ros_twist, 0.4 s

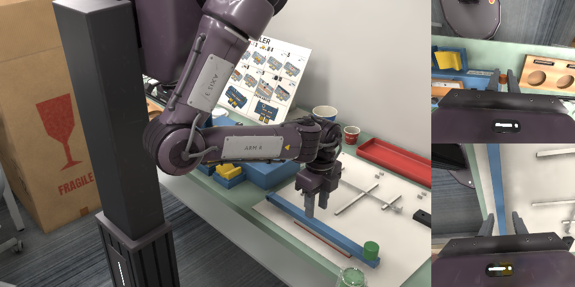R 235 -269 74, 0 0 -100, 100 -5 0, 40. L 248 295 108, 0 0 -100, 5 100 0, 17. Base. Camera -478 -742 779, 56 65 -52, 73 -68 -6

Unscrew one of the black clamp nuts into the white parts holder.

right_twist: {linear: {x: 0.098, y: 0.099, z: 0.075}, angular: {x: 0.00, y: 0.00, z: 0.00}}
right_gripper: {position: 0.040}
left_twist: {linear: {x: 0.000, y: 0.000, z: 0.000}, angular: {x: 0.00, y: 0.00, z: 0.00}}
left_gripper: {position: 0.000}
cmd_vel: {linear: {x: 0.000, y: 0.000}, angular: {z: 0.000}}
